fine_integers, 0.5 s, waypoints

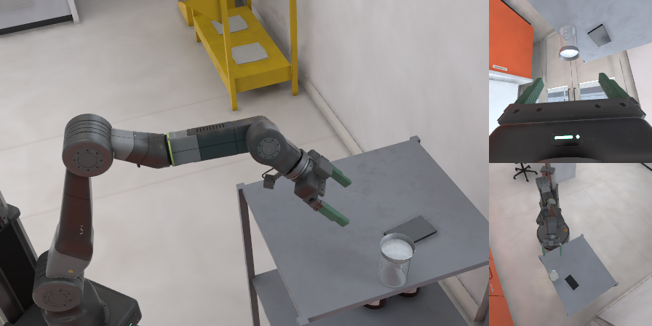R 677 323 244, 69 22 -68, -31 95 0, 110. Camera 966 -548 1161, -39 64 -66, 88 46 -8
67738,32271,24363,-3634,23007,1564,11000

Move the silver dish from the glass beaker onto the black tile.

76458,34314,14979,-3634,23010,1562,11000
